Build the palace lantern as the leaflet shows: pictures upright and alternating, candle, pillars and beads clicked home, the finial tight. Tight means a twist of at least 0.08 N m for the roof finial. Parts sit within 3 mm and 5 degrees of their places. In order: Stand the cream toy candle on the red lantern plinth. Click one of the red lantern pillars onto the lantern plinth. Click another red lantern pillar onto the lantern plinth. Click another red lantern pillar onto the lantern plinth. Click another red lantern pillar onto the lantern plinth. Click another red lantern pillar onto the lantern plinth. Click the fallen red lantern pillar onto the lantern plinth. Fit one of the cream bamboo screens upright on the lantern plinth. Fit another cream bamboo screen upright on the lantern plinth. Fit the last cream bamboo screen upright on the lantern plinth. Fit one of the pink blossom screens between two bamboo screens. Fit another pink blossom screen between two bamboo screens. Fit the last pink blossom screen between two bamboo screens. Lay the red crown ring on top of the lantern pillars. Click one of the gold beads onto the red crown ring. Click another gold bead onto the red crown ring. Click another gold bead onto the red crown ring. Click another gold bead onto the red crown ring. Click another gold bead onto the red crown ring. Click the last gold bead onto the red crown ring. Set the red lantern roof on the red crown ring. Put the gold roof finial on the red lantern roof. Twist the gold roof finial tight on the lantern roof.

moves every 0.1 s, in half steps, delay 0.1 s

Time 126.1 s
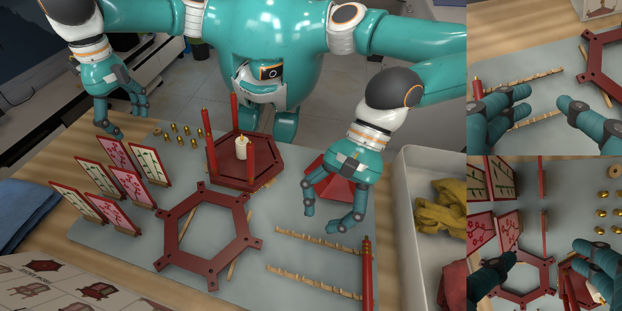C548 R435576354500600500532500595060t500461645i512538647m488538647e401540416 L531598306462581456423498564026t500522645i512478647m488478646e620558366

L502500498500498500500i500501500
L506506492504494494500t500499500i500502500m500502500
L512512486508492488500t500490497i500508498m500508498
L516518478514486480500t500498500i500502500m500502500
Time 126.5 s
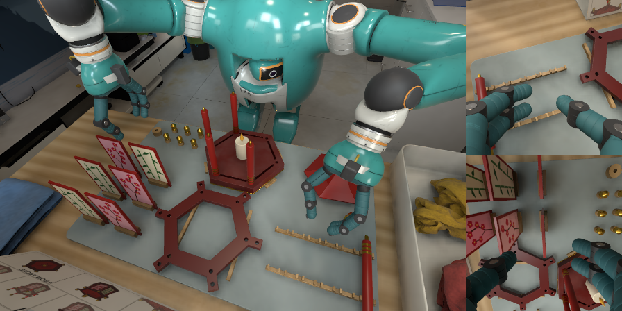C548 R435576354500600500532500595060t500461645i512538647m488538647e401540416 L532599305465583457422499562025t500521645i512480646m488479646e619558365

L522522472516482474500t500490497i500509498m500508498
L522524470518482472500t500504502i500498501m500498501
L524524470518480472500t500503502i500498501m500498501
L524524470516480472500t500505502
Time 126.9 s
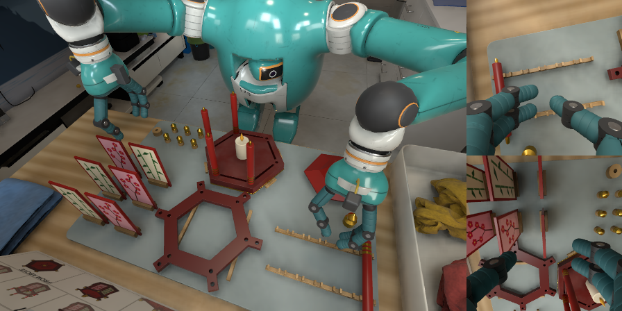C548 R435576354500600500532500595060t500461645i512538647m488538647e401540416 L538605298489593466414509551017t500518645i512483646m488483646e607559357

L524524468516480472500
L522524466518480472500
L522524466518480472500
L522526468516482472500
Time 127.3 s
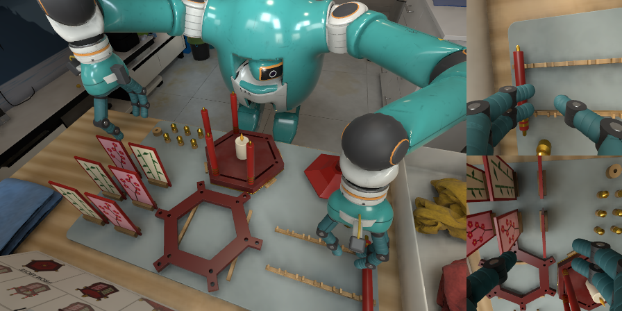C548 R435576354500600500532500595060t500461645i512538647m488538647e401540416 L543610292513597479411521540020t500519645i512482647m488482646e593560351

L524526470516482474500
L524530472514482476500
L522532476512486480500
L518536484506492488500
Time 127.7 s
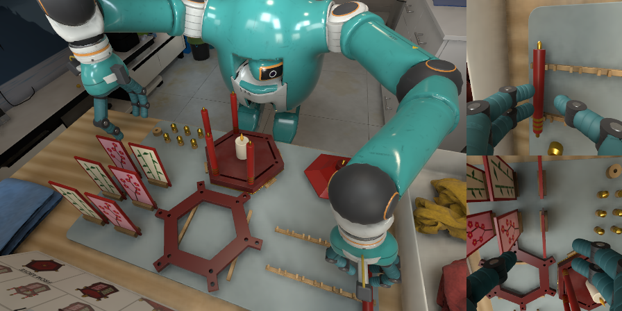C548 R435576354500600500532500595060t500461645i512538647m488538647e401540416 L548616287530595492411531532020t500519645i512482647m488482646e580562349

L516534492
L512528498
L506516500
L502506500
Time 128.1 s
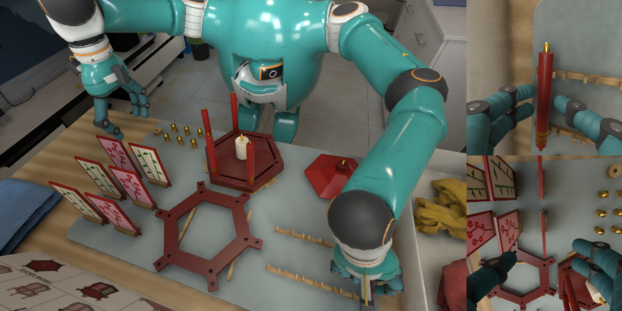C548 R435576354500600500532500595060t500461645i512538647m488538647e401540416 L551622285534594494411534531020t500519645i512482647m488482646e576565348

hold
hold
hold
L502504500
L502506500
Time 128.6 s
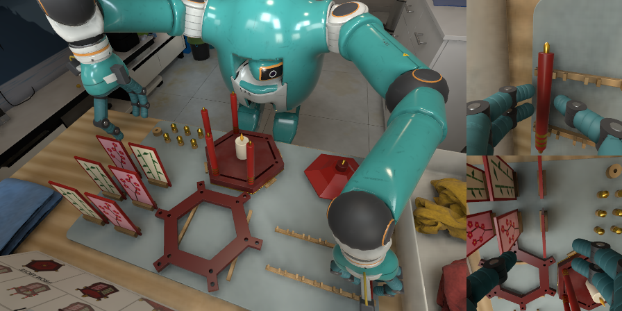C548 R435576354500600500532500595060t500461645i512538647m488538647e401540416 L551623285534594494411534531020t500519645i512482647m488482646e577566348

L504510500
L506512500
L506512500
L504510500
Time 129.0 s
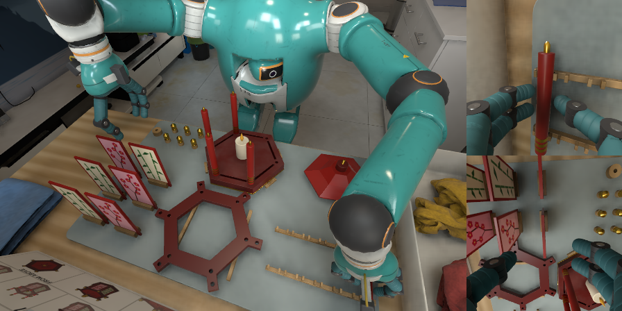C548 R435576354500600500532500595060t500461645i512538647m488538647e401540416 L552625285534594494411534531020t500519645i512482647m488482646e577566348

L504510500
L504510500
L502508500
L502504500
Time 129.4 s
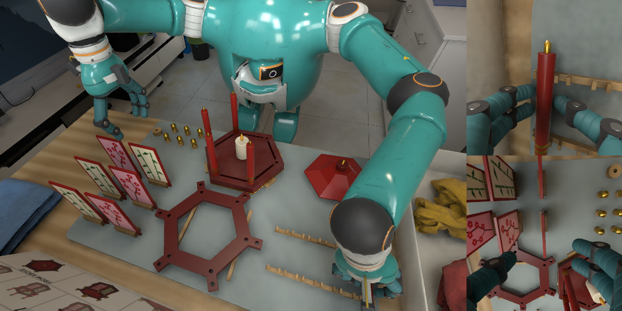C548 R435576354500600500532500595060t500461645i512538647m488538647e401540416 L553627285534594494411534531020t500519645i512482647m488482646e578567349

hold
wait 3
L500502498
L502504498
hold
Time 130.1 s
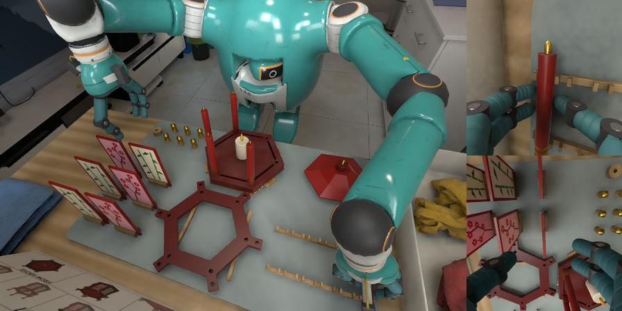C548 R435576354500600500532500595060t500461645i512538647m488538647e401540416 L553628285534594494411534531020t500519645i512482647m488482646e578568349

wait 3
Lt500497500i500504500m500504500
Lt500496500i500505500m500505500
Lt500496500i500505500m500505500
Lt500501500i500501500m500501500
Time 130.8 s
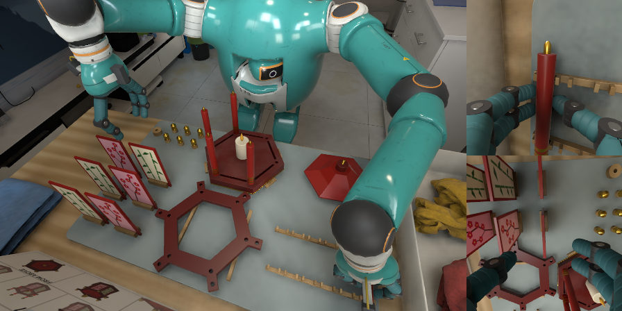C548 R435576354500600500532500595060t500461645i512538647m488538647e401540416 L553628285534594494411534531015t500517646i512485647m488485647e578568349

Lt500491496i500508497m500507497
Lt500481491i500515493m500515493
Lt500474486i500521490m500520490
Lt500475487m500519491
hold
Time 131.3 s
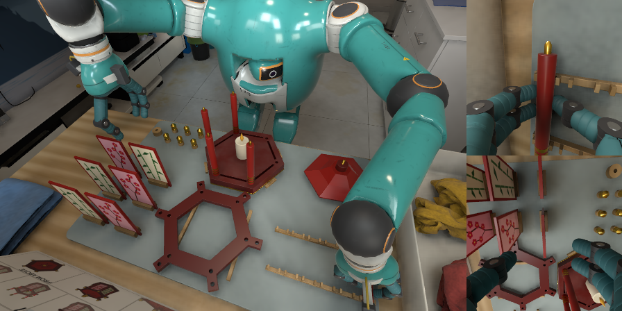C548 R435576354500600500532500595060t500461645i512538647m488538647e401540416 L554628285534594494411534531012t500515644i512486646m488486646e578568349

Lm500519492
hold
Lt500481491i500515494m500515494
Lt500494497i500505498m500505498
Lt500501500i500499500m500499500
L498498502
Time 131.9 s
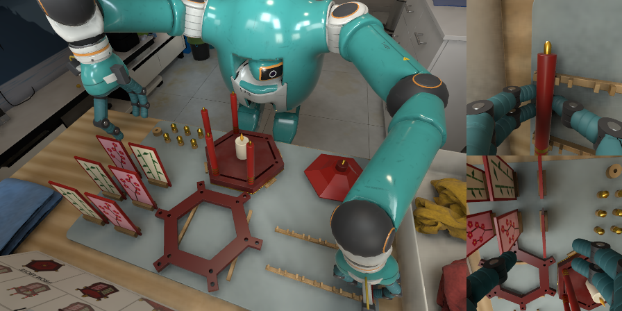C548 R435576354500600500532500595060t500461645i512538647m488538647e401540416 L553628285534594494411534531013t500516644i512486646m488485646e578568349

L498496502
hold
hold
hold
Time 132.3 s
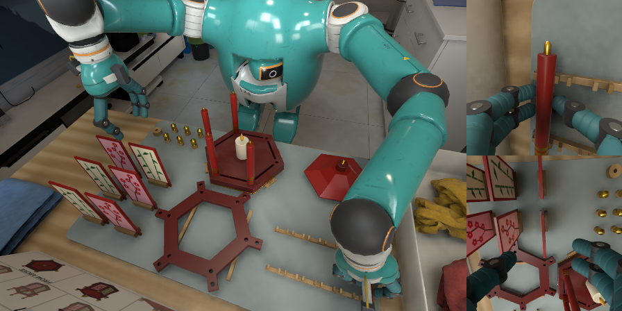C548 R435576354500600500532500595060t500461645i512538647m488538647e401540416 L553627285534594494411534531016t500517644i512484646m488484646e578568349

Lt500493498i500507498m500506498
Lt500483493i500514495m500514495
Lt500476487i500520491m500520491
Lt500477488
Lt500477488i500520491m500520491
hold
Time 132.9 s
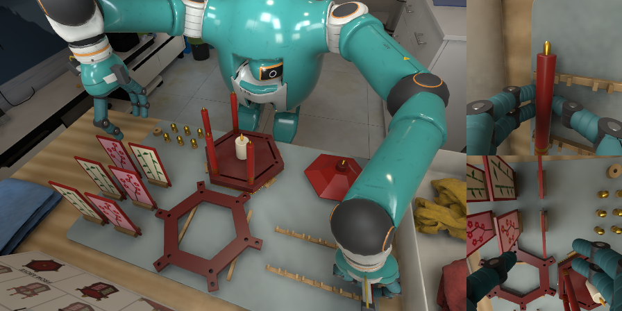C548 R435576354500600500532500595060t500461645i512538647m488538647e401540416 L553627285534594494411534531012t500515644i512486646m488486646e578568349

hold
Lt500488495i500510496m500510496
Lt500500499i500501500m500501500
Lt500501500i500499500m500499500
Lt500502500i500498500m500498500
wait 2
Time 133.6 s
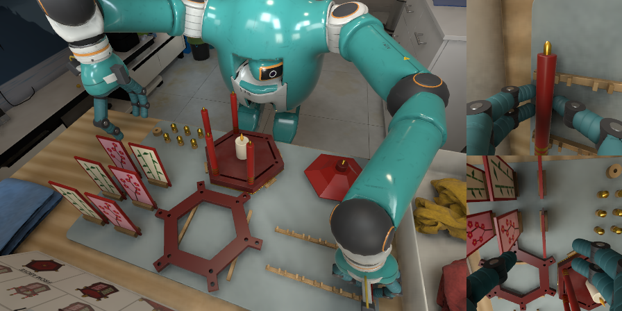C548 R435576354500600500532500595060t500461645i512538647m488538647e401540416 L553627285534594494411534531016t500517644i512484646m488484646e578568349

hold
hold
hold
Lt500501502i500501501m500501501
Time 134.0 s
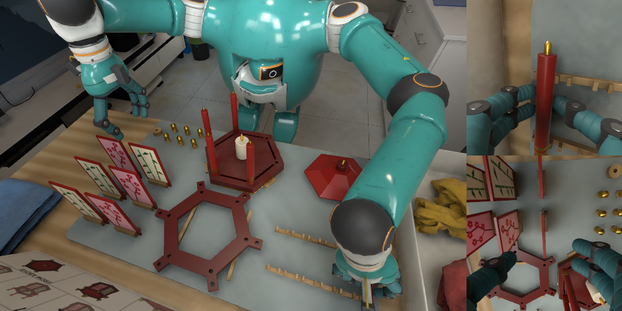C548 R435576354500600500532500595060t500461645i512538647m488538647e401540416 L553627285534594494411534531017t500518644i512484646m488483646e578568349

Lt500498502i500504501m500504501
hold
Lt500495500m500506500
Lt500496498i500504498m500504498
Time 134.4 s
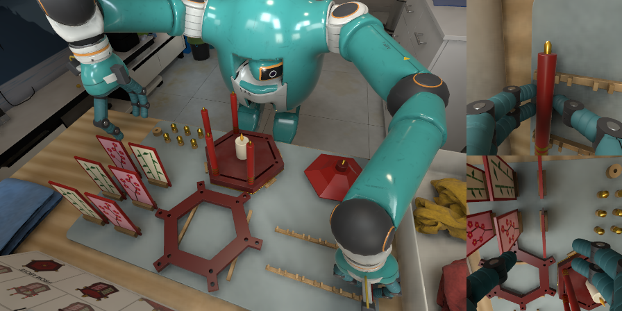C548 R435576354500600500532500595060t500461645i512538647m488538647e401540416 L553627285534594494411534531015t500517646i512485648m488485647e578568349

Lt500486494i500512495m500511495
Lt500477488i500520491m500519491
Lt500474486i500522490m500521490
Lt500474486m500521490
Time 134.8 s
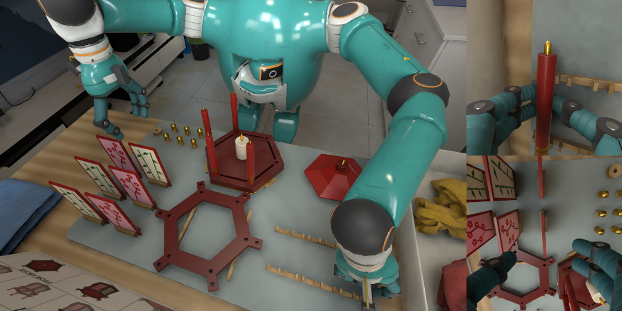C548 R435576354500600500532500595060t500461645i512538647m488538647e401540416 L553627285534594494411534531011t500515645i512487647m488486646e578568349

hold
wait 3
L496488500
L490474502
L484456506498502502500
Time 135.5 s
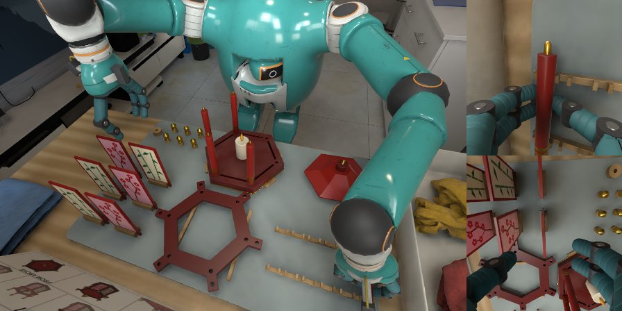C548 R435576354500600500532500595060t500461645i512538647m488538647e401540416 L553626285534594494411534531011t500515645i512487647m488486646e578567348

L480444512496506506500
L476434522490510514500
L474428528484514522500
L474428532482516524500
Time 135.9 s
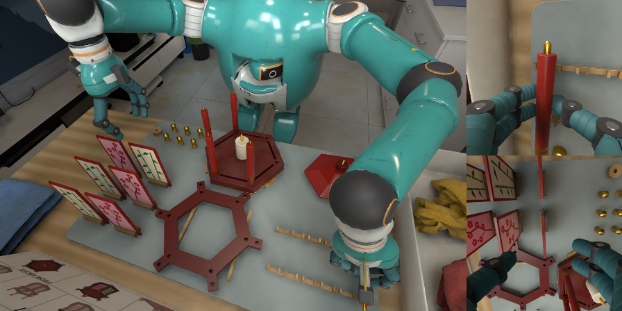C548 R435576354500600500532500595060t500461645i512538647m488538647e401540416 L548613288526596486411529534011t500515645i512487647m488486646e587560350

L474434534482516526500
L478450530482516526500
L484464530482516526500
L488476530482516526500
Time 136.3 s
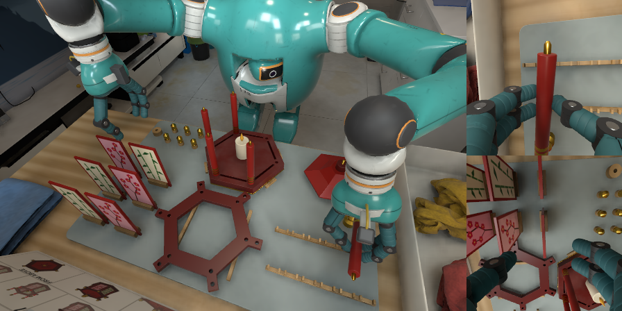C548 R435576354500600500532500595060t500461645i512538647m488538647e401540416 L543602294508596472411519540011t500515645i512487647m488486646e598557354

L490482530482516524500
L490484530482518524500
L490484530482518526500
L492484528482516526500
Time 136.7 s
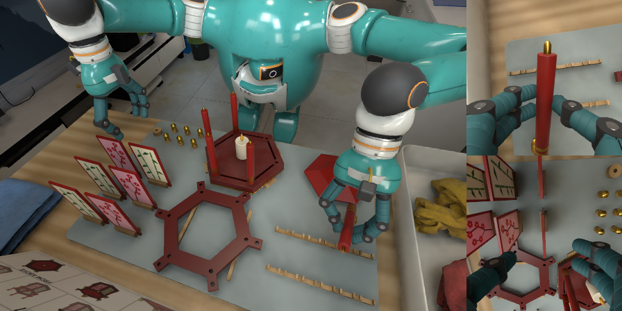C548 R435576354500600500532500595060t500461645i512538647m488538647e401540416 L539596301484589458414508551011t500515645i512487647m488486646e615556363

L490484528482516526500
L490484530482518526500
L490486530480518526500
L490484528480516526500
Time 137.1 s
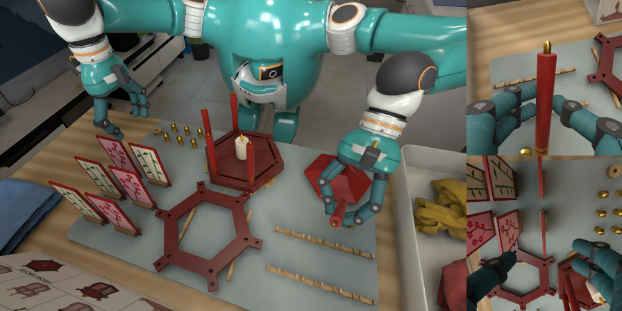C548 R435576354500600500532500595060t500461645i512538647m488538647e401540416 L537593307462578450421500561011t500515645i512487647m488486646e627553372

L490486528482516524500
L490486524484516522500
L492490520486514518500
L496492514490508512500
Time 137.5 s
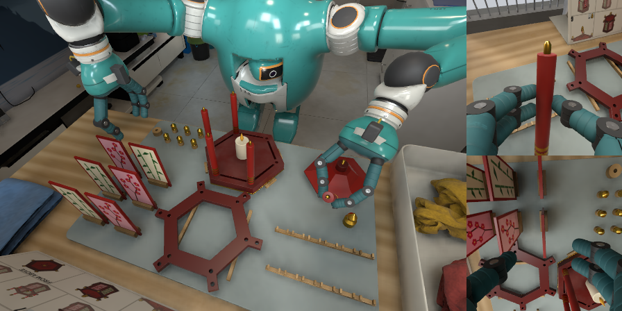C548 R435576354500600500532500595060t500461645i512538647m488538647e401540416 L534589313444563446428496570011t500515645i512487647m488486646e633550381

L498496508496504508500
L498498504
hold
hold
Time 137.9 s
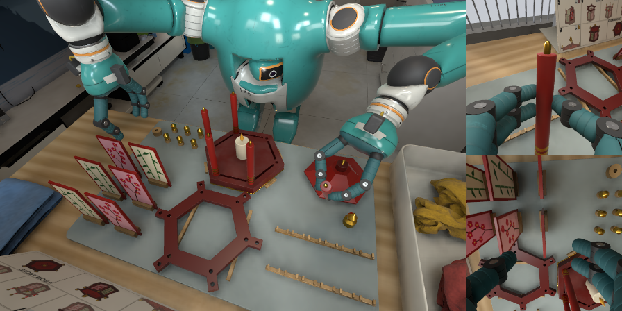C548 R435576354500600500532500595060t500461645i512538647m488538647e401540416 L534588314439558446431494572011t500515645i512487647m488486646e634549383

hold
L498500500498502500500
L494502502498504502500
L490502504496506504500
L486502506494510506500e498492500
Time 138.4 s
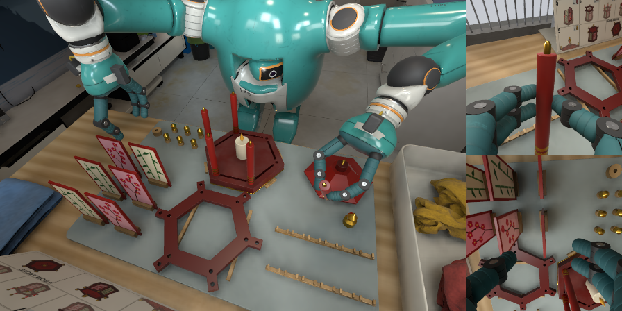C548 R435576354500600500532500595060t500461645i512538647m488538647e401540416 L533588315438557446432495573011t500515645i512487647m488486646e634549383

L482502508494512508500
L478500512492514510500e498492500
L476506516490518510500
L474498520488520514500e498494502
